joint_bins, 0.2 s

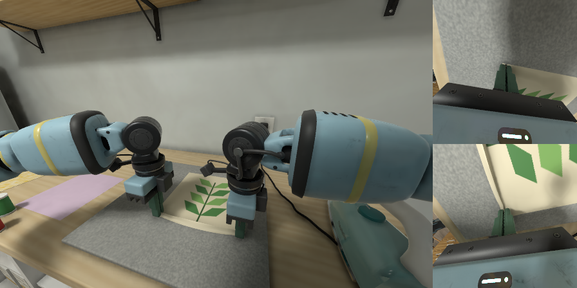R joints 150 5 -97 84 -69 87 -14, 510 41 25, 0 0 -100, 100 1 0, 2. L joints 152 52 -99 109 106 -94 -33, 508 258 25, 1 1 -100, 100 0 1, 2. Torso joints 202. Camera 265 26 319, 90 26 -34, 28 -96 0

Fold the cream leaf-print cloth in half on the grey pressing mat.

128 128 128 126 128 128 127 0 128 127 128 126 127 128 127 0 128
